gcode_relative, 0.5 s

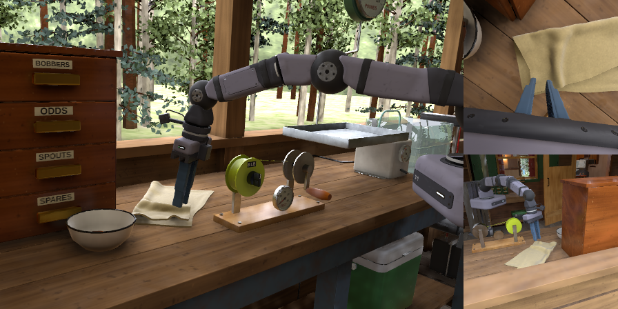R 663 -213 55, 18 -4 -98, -26 -96 -1, 23. Camera 484 834 398, 5 -98 -20, -100 -7 6

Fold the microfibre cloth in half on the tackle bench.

G91 G1 X-2.4 Y-0.1 Z-17.1 A0.0 B-0.1 C0.5 S22.6
